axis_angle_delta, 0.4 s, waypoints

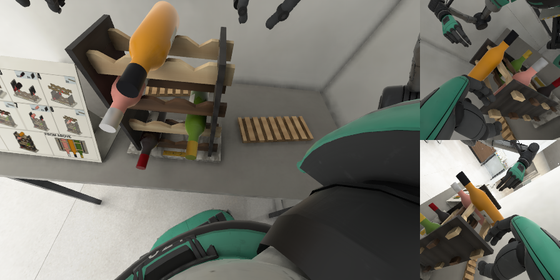R 367 -253 406, 32 3 -95, 45 88 18, 36, tips 15 22 124, 23 72 125, 7 73 125, -10 40 66, -22 39 60. L 526 61 405, 19 -12 -97, 48 88 -2, 37, tips 14 -21 125, 23 -72 126, 7 -73 125, -10 -40 66, -22 -39 60. Base. Head -27 50. Camera 129 -35 500, 45 -29 -84, -45 -89 7

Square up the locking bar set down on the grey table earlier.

right position: -2.7 -6.9 0.7; rotation: -0.66 0.75 -0.01 0.4; gripper: 3.6; thumb: 0.0 -0.1 0.0; ring: 0.0 0.0 -0.1; little: 0.0 0.0 0.0
left position: 2.2 7.2 0.9; rotation: 0.98 0.21 -0.07 0.1; gripper: 3.7; thumb: 0.0 0.0 0.0; ring: 0.0 0.0 -0.1; little: 0.0 0.0 0.0
head: 0.1 0.0
